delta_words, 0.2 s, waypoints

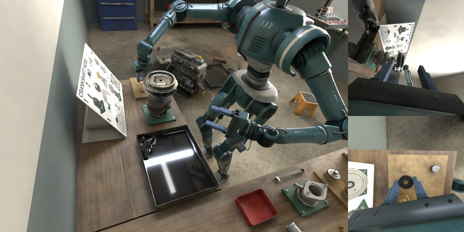R -128 630 944, -13 97 19, 83 0 56, 36. L 193 477 497, -92 0 39, 2 -100 3, 66. Base. Camera 699, 7 70 71, 99 -11 0

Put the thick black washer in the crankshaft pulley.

R right 1 up 27 near 2 tipnear 7 tipright 5 close 10 L right 0
